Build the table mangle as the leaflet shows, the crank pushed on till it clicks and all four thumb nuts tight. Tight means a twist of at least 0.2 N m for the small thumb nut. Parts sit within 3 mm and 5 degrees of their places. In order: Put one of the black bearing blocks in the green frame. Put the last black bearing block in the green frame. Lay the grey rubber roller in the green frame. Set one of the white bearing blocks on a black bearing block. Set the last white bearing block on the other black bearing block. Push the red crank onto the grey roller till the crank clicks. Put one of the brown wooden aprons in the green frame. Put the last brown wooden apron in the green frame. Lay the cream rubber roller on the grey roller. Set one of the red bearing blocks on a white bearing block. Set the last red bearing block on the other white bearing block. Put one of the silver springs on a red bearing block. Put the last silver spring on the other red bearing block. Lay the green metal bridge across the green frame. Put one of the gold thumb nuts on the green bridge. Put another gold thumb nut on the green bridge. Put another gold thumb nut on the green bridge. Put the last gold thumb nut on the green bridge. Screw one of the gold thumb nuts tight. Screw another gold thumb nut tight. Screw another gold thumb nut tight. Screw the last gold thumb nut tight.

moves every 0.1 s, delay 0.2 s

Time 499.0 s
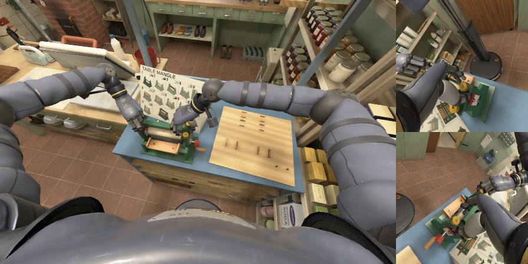C559 R483625329500600500401500487036t515521625i524572625m507572625r490541566l478539559e582568310 L427631342501600500440501580036t515479625i524428626m506428625r490460566l479461560e381559299

Lt500494500i500507500m500505500
Lt500494500i500507500m500505500
Lt500494500i500507500m500505500
Lt500494500i500502500m500503500
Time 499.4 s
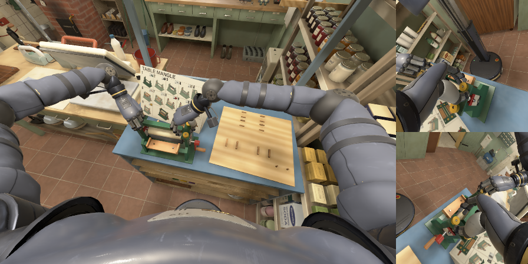C559 R483625329500600500401500487036t515521625i524572625m507572625r490541566l478539559e582568310 L427631342501600500440501580024t515473625i524435626m506433625r490460566l479461560e380559299

Lt500496499i499504499m500502499
Lt501489497i498507498m500504498r500499498l500500498
Lt501483494i498510496m500508496r500500497l500500497
Lt502482494i498511496m500509496l501500497
L501500500500508500500t501483494r500500497l501500497
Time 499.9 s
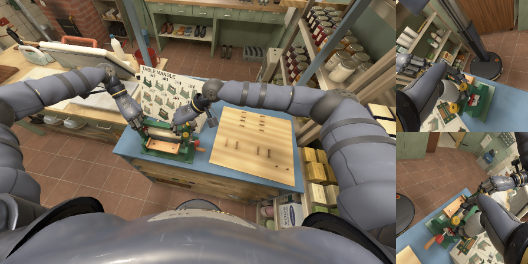C559 R483625329500600500401500487036t515521625i524572625m507572625r490541566l478539559e582568310 L427631342501600500440501580018t515469625i524438626m506435625r490460564l479461558e380559299

L501499500501525501500r500500497
L501499501501538501500l500500498e519498519
L501499500500542501500t498483494r500500497l500500498
L500499499500543500500
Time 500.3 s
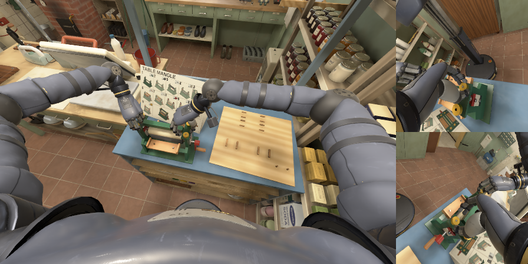C559 R483625329500600500401500487036t515521625i524572625m507572625r490541566l478539559e582568310 L427631342501600501469500595016t519469624i524439626m506436625r490460561l479461555e385559303

L500499500500543500500t494484494r500499497l500499498e514494512
L501499500500543501500
L503499500500543501500t492486495i499505498l500499498
L505498499500534500500i500501500r499499498
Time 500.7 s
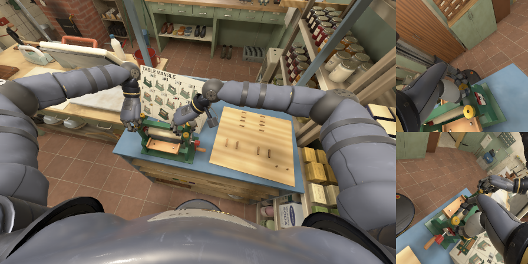C559 R484625329500600500401500487036t515521625i524572625m507572625r490541566l478539559e582568310 L427631342500600501533499594011t520466623i523445624m506437624r490459558l479460553e392557309

L505498497500517500500t491488496i500501500m499507498l500499499
L505498497500505500500t489490496r500499499l500499499
Li500503499r500498499
R502499498 Lt488491496m500508497
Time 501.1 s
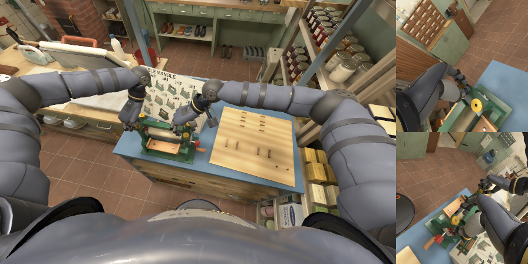C559 R484625329500600500401500487036t515521625i524572625m507572625r490541566l478539559e582568309 L427631342500600500561500579008t522463623i523444624m506437625r490459556l478459551e393557309

L505498496500498499500t493495498i500501499m500504498r500499500
L505497496500493499500t499499500i500499500m500501500r500501500e499497500
L505497496500482500500t500501500i500497501m500498500e499500499
L505497497500465500500t499502500i500496501m500497500r500501500e495504495
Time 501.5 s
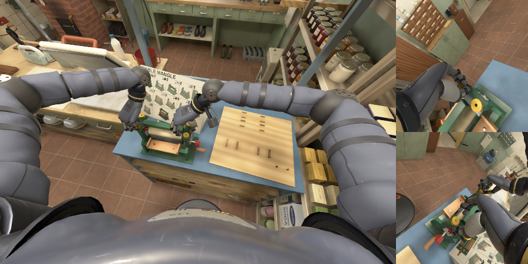C559 R484625328500600500401500487036t515521625i524572625m507572625r490541566l478539559e583568309 L427631342500600500559500581008t522464623i524445624m505437625r490457556l478459551e393556309

L504498498500453499500t499503500i500496500m500496500e491505493
L502500499500449499500t497507500i500490500m500494500r500501502l500501501e486505489
L501499499500448499500t494510500i500487500m500493500l501503503
L500499499500448500500t492511500i499488500m501496500r500501506l501502505
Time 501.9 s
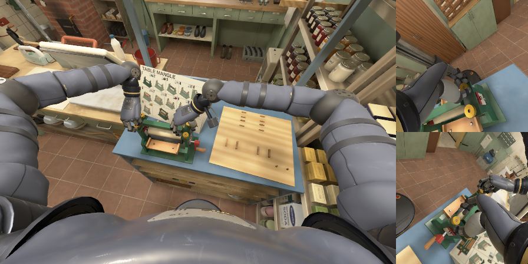C559 R483625329500600500401500487036t515521625i524572625m507572625r490541566l478539559e582568310 L427630342500600500498500600020t522469624i524437625m505432625r490459556l478459551e389557307

L499501499500449500500t495507500i500495500r500501504e475501475
L499502500501449500500t498502500
L499501499501458499500r500500502l500500502
L499500499500479499500r500500502
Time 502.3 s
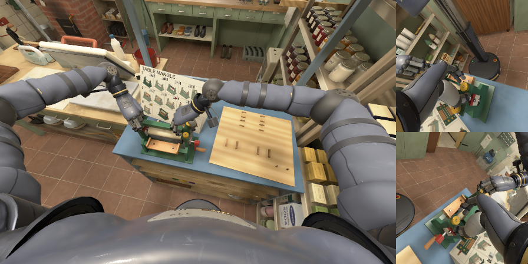C559 R483625329500600500401500487036t515521625i524572625m507572625r490541566l478539559e582568310 L427631342499600500428499569037t516479624i524427625m506428625r490460561l479461556e378559296

Lt499500501r500500502l500500502
Lr500500502
Lr500500502l500500502
Lr500500502
